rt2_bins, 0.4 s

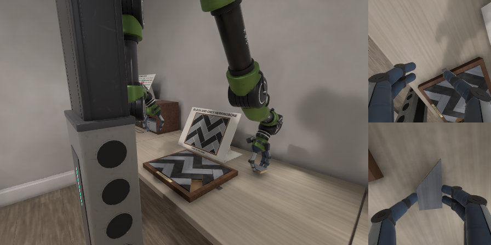R 549 -117 839, 4 0 -100, 98 -18 4, 43, tips 0 -30 145, 12 30 147, -12 30 146. L 282 427 969, -3 2 -100, 82 -56 -3, 52, tips 0 35 145, 12 -34 146, -12 -34 146. Base. Camera -217 -501 1235, 61 76 -21, 78 -62 -1

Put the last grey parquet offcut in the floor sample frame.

0 120 149 143 131 104 154 198 128 128 128 128 128 128 128 128 128 128 128 128 128 128 128 149 128 128 128 128 128 128 128 128 128 128 128 128
